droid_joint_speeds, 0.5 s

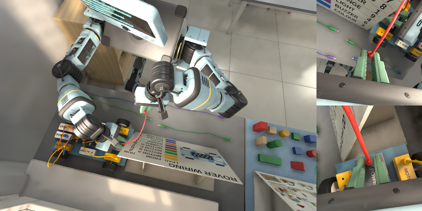R joints 129 4 -74 61 100 -78 -37, 631 93 804, -3 53 -85, 100 5 0, 19. L joints 146 39 -65 107 106 -103 97, 499 148 959, 19 -22 -96, 38 -88 28, 12. Torso joints 181. Base. Camera 713 252 1565, -38 -9 -92, -34 94 5

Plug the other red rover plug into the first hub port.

[0.06, 0.04, 0.06, 0.01, 0.03, -0.09, 0.01, 0.83, 0.00, 0.00, 0.00, 0.00, 0.00, 0.00, 0.00, 1.00, 0.000, 0.000, 0.000, 0.000]
